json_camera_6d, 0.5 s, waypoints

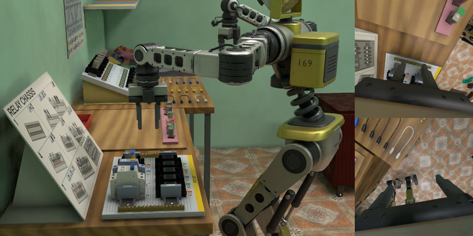R 220 -268 2023, 1 96 28, 56 -24 79, 110. L -85 20 1396, 0 96 27, 100 -3 9, 39. Base. Camera 515, -1 -96 -28
{"right": {"position": [0.220, -0.268, 2.023], "rotation": [-0.825, -0.151, 0.544, 0.565, -0.236, 0.791], "gripper": 0.110}, "left": {"position": [-0.085, 0.020, 1.396], "rotation": [-0.098, -0.271, 0.958, 0.995, -0.029, 0.093], "gripper": 0.039}, "base": [0.000, 0.000, 0.000]}

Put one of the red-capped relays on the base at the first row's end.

{"right": {"position": [0.219, -0.268, 2.023], "rotation": [-0.825, -0.151, 0.544, 0.565, -0.236, 0.791], "gripper": 0.110}, "left": {"position": [-0.044, -0.023, 1.540], "rotation": [-0.137, -0.277, 0.951, 0.991, -0.045, 0.129], "gripper": 0.044}, "base": [0.000, 0.000, 0.000]}
